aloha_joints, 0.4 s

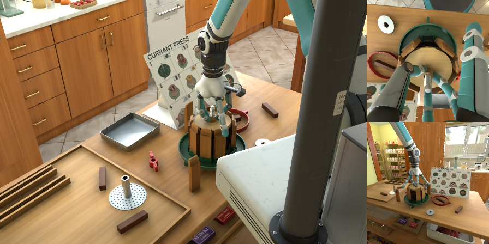R joints -3 34 112 0 34 -62, 551 22 165, 0 0 -100, 43 90 0, 18, tips 0 -17 146, 105 -34 136, 9 13 146, -10 14 147, -101 -33 139. Torso joints 830. Base. Camera -372 504 847, 77 -32 -56, -40 -92 -3
[-0.044, 0.587, 1.954, -0.003, 0.599, -1.078, 0.11, 0.000, -0.017, 0.146, 0.105, -0.034, 0.136, 0.009, 0.013, 0.146, -0.010, 0.014, 0.147, -0.101, -0.033, 0.139, 0.830, 0.000, 0.000, 0.000]

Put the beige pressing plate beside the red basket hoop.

[-0.035, 0.417, 1.947, -0.003, 0.776, -1.091, 0.02, 0.000, -0.003, 0.139, 0.100, -0.032, 0.141, 0.003, 0.002, 0.140, -0.002, 0.002, 0.139, -0.101, -0.033, 0.140, 0.830, 0.000, 0.000, 0.000]
